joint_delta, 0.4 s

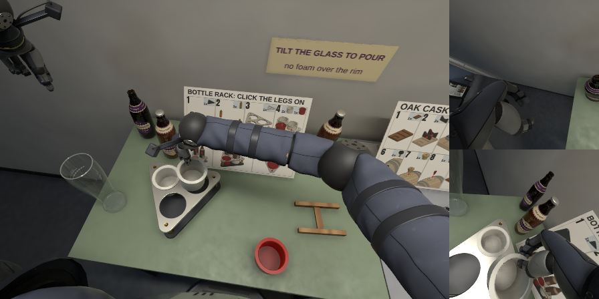R joints 64 -5 -89 75 46 -66 46, 473 187 1017, -14 -9 -99, 75 64 -17, 0, tips 16 41 124, 24 54 125, 7 54 126, -10 42 56, -22 41 51. L joints 91 76 -85 90 60 -85 63, 527 551 1230, -12 -2 -99, -64 -77 9, 31, tips 15 -24 124, 24 -69 125, 7 -70 126, -10 -40 66, -22 -39 59. Torso joints 898. Base. Head 9 54. Camera 122 12 1599, 57 9 -81, 15 -99 0

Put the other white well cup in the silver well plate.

R511465480465494456495500t503526487i497488495m498484491r500499501l500500500 L500500500500500500500501t500500500i500499500m500500500r500500500l500500500 B500500500
